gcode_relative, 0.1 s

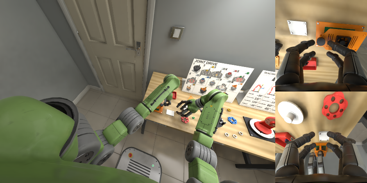R 517 -161 61, -1 46 -89, -100 -3 0, 31, tips 19 -24 147, 18 24 146, -18 23 146, -18 -23 147. L 536 -23 69, 8 1 -100, -9 100 0, 33, tips 18 25 147, 18 -25 147, -18 -24 147, -18 24 147. Base. Camera 104 25 699, 58 22 -79, 35 -94 0

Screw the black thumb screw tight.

T1 G91 G1 X0.0 Y0.0 Z0.0 A0.0 B0.0 C0.0 S31.3
T2 G91 G1 X-0.7 Y2.9 Z0.5 A0.1 B0.0 C8.9 S33.9
